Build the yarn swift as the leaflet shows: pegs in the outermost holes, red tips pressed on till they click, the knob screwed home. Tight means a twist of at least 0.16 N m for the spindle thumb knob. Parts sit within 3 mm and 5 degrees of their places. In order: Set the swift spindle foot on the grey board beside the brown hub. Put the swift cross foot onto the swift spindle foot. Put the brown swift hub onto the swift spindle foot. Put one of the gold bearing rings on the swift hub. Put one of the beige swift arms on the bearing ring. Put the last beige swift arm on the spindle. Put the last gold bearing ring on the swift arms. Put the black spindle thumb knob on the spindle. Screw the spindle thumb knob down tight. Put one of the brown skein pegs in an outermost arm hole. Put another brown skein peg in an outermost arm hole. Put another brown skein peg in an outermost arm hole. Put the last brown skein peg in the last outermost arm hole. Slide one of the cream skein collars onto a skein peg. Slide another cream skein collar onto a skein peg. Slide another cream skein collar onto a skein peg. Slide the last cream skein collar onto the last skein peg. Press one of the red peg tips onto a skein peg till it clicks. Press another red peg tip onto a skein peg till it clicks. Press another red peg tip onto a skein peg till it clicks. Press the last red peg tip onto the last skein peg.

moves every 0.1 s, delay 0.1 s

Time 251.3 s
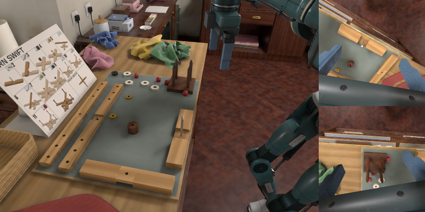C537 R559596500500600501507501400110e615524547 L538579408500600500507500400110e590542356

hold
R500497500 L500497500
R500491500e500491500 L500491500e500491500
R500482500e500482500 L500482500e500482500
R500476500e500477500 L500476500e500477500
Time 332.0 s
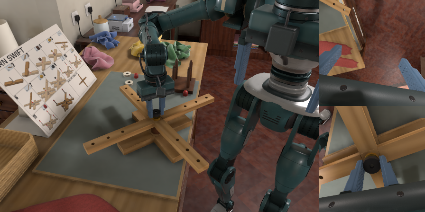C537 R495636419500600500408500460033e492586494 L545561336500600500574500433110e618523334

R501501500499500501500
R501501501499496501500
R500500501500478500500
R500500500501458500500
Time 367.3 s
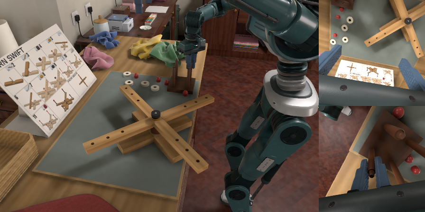C537 R534640508500600500415500448013e571590573 L486561462500600500478500402110e521523399

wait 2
R500490500
R500479499
R501466494e487484498
R501455488501499499500e476468495
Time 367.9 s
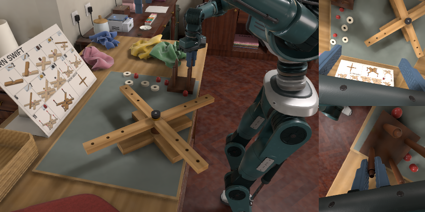C537 R534635508500600500415500448013e570589573 L486561462500600500478500402110e521523399

R502447481501499498500e468451490
R503447474502500497500e465441484
R504458465502500496500e465450472
R505472456502500495500e467463463
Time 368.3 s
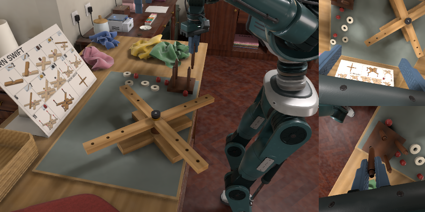C537 R535614500502600501415502447013e558570569 L486561462500600500478500402110e521523399

R505490448503499495500e467475451
R505504442504499495500
R506511439503499494500
R506512439503499495500
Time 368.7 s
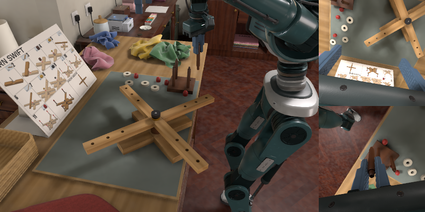C537 R537608478509599506416511447013e544559548 L486561462500600500478500402110e521523399

R505515442503499496500
R505516447502499496500
R503516461501500497500
R502514477500500498500
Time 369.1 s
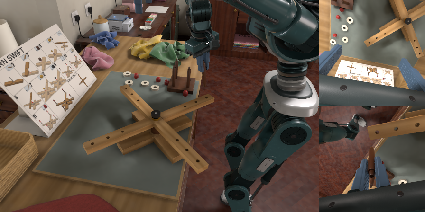C537 R539614453517598512418521446013e538563522 L486561462500600500478500402110e521523399

R500509490
hold
hold
hold
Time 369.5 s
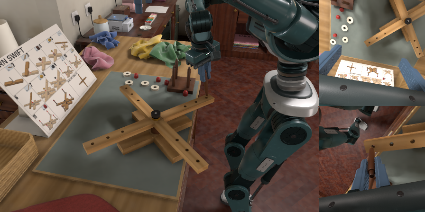C537 R539618447519598512418522446013e538565515 L486561462500600500478500402110e521523399

R500501500
R500502499
hold
R499502499
R499504499
